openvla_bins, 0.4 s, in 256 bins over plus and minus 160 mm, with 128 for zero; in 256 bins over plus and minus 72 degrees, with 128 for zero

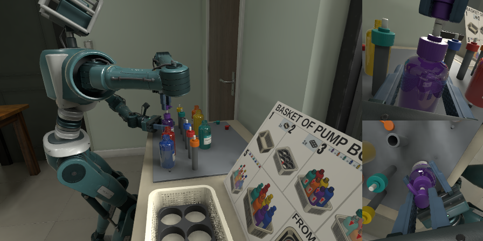R -68 -63 941, 4 94 33, -68 27 -68, 19. L -55 23 966, 91 11 -41, -42 33 -85, 53. Base. Camera 1241, -4 -94 -34

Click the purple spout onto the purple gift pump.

128 132 129 128 128 128 0 128 128 128 128 128 128 100 128 128 128
